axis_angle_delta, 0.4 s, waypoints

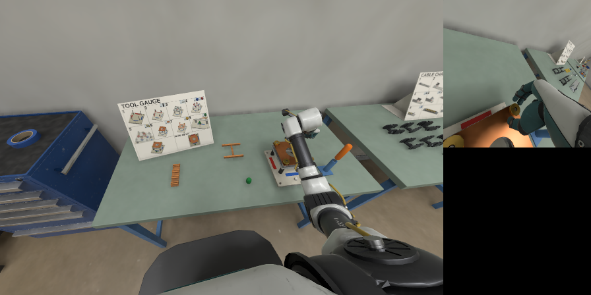R 505 -515 964, -1 -1 -100, 54 -84 1, 34, tips 15 22 124, 23 71 126, 6 71 125, -10 42 59, -22 41 53. Base. Head -12 48. Camera 74 -21 1502, 65 -14 -75, -21 -98 0

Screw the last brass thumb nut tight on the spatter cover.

position: -0.1 0.0 0.1; rotation: 0.01 0.00 1.00 48.7; gripper: 3.0; thumb: 0.0 0.2 0.0; index: 0.0 -0.1 0.0; middle: 0.0 -0.1 0.0; ring: 0.0 0.0 0.5; little: 0.1 -0.1 0.5
base: 0.0 0.0 0.0
